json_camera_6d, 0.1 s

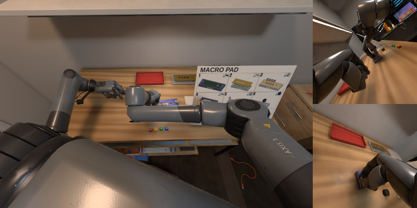R -30 0 668, 1 56 83, 60 -67 44, 6, tips 17 33 123, 24 57 125, 6 54 125, -13 41 57. L -195 -41 666, 53 42 74, -84 38 39, 0, tips 23 -44 81, 23 -47 124, 6 -44 75, -13 -41 67. Head 22 56. Camera 595, 0 -56 -83
{"right": {"position": [-0.030, 0.000, 0.668], "rotation": [-0.802, -0.493, 0.336, 0.597, -0.668, 0.444], "gripper": 0.006, "thumb": [0.017, 0.033, 0.123], "index": [0.024, 0.057, 0.125], "middle": [0.006, 0.054, 0.125], "ring": [-0.013, 0.041, 0.057]}, "left": {"position": [-0.195, -0.041, 0.666], "rotation": [0.112, 0.824, -0.555, -0.843, 0.375, 0.387], "gripper": 0.000, "thumb": [0.023, -0.044, 0.081], "index": [0.023, -0.047, 0.124], "middle": [0.006, -0.044, 0.075], "ring": [-0.013, -0.041, 0.067]}, "head": [0.382, 0.978]}

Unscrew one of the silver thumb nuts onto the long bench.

{"right": {"position": [-0.031, 0.001, 0.668], "rotation": [-0.890, -0.378, 0.253, 0.455, -0.740, 0.495], "gripper": 0.000, "thumb": [0.018, 0.043, 0.121], "index": [0.023, 0.050, 0.123], "middle": [0.006, 0.050, 0.123], "ring": [-0.013, 0.043, 0.056]}, "left": {"position": [-0.195, -0.041, 0.666], "rotation": [0.112, 0.824, -0.555, -0.842, 0.375, 0.387], "gripper": 0.000, "thumb": [0.023, -0.044, 0.081], "index": [0.024, -0.046, 0.123], "middle": [0.006, -0.044, 0.075], "ring": [-0.013, -0.041, 0.067]}, "head": [0.382, 0.978]}
